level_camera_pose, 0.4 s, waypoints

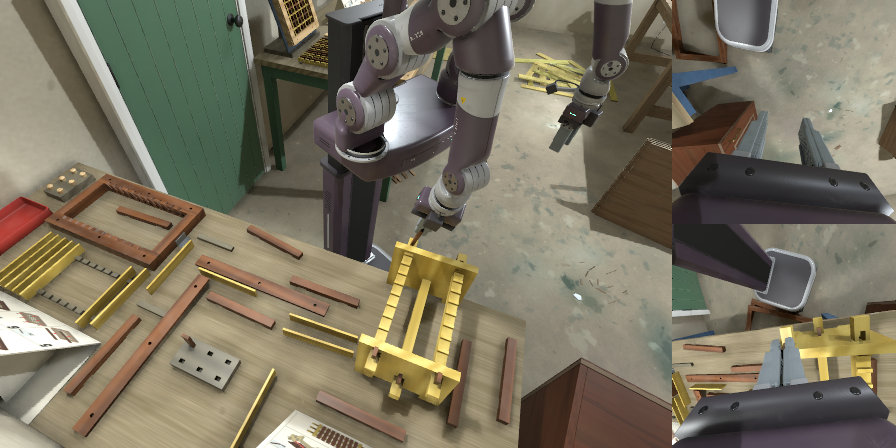R 217 619 538, -10 96 27, 91 20 -37, 7. L 643 571 817, 0 100 0, 77 0 64, 44. Base. Camera 845, 1 75 66, 100 -2 0
R554655384490596527591520463007 L661643454500600500577500564044 B500500500

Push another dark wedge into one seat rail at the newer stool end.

R555656384489596527590521463000
